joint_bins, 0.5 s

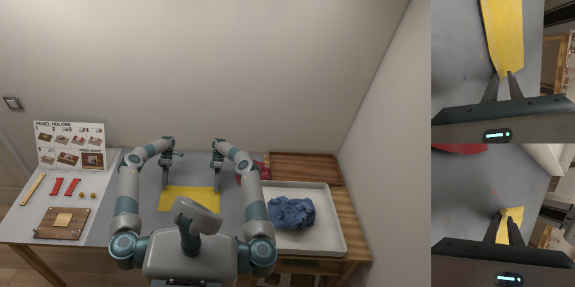R joints 88 0 -125 37 -38 105 -60, 608 -60 26, -69 3 -72, -72 -2 69, 24. L joints 89 18 -120 48 -52 107 -64, 608 237 27, -69 3 -72, -72 -1 69, 24. Torso joints 650. Base. Camera -355 -85 1349, 71 2 -70, 5 -100 2

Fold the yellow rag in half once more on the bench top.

131 126 125 127 121 120 127 48 131 127 123 126 130 117 124 49 131 128 128 128
